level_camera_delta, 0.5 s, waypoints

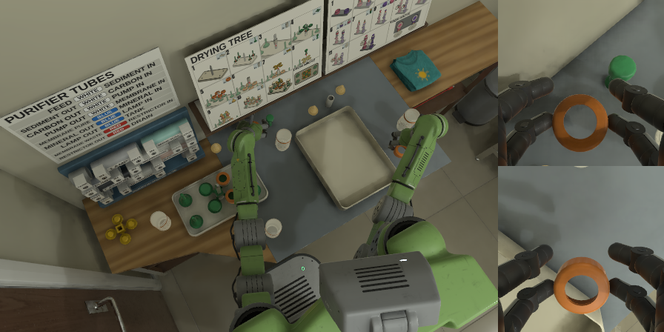R 583 1305 529, 5 99 14, 94 0 -34, 48, tips 18 -32 147, 18 32 147, -18 33 147, -18 -32 147. L 15 1313 631, 19 74 64, 96 0 -28, 47, tips 18 32 146, 18 -32 147, -18 -33 146, -18 32 146. Base. Camera 1397, 0 95 33, 100 1 0

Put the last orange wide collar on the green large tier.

R360470500499463501501t500501500i500500500m500497500r500503500 L520460420486472502500t500500500i500499500m500504500r500498500 B500500500
